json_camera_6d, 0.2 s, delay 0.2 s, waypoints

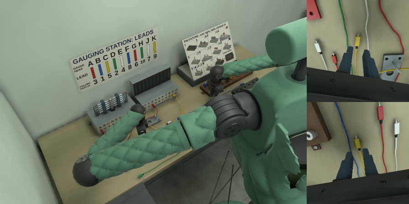R 401 -36 1758, 5 70 72, 53 59 -61, 22. L -73 198 1569, 5 69 72, -27 -69 68, 22. Base. Camera 1332, -5 -69 -72
{"right": {"position": [0.401, -0.036, 1.758], "rotation": [0.849, -0.409, 0.335, 0.526, 0.590, -0.613], "gripper": 0.022}, "left": {"position": [-0.073, 0.198, 1.569], "rotation": [-0.961, 0.231, -0.153, -0.272, -0.686, 0.675], "gripper": 0.022}, "base": [0.000, 0.000, 0.000]}

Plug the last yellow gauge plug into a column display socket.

{"right": {"position": [0.403, -0.035, 1.760], "rotation": [0.871, -0.383, 0.307, 0.488, 0.607, -0.627], "gripper": 0.022}, "left": {"position": [-0.075, 0.201, 1.570], "rotation": [-0.951, 0.255, -0.176, -0.305, -0.670, 0.677], "gripper": 0.022}, "base": [0.000, 0.000, 0.000]}
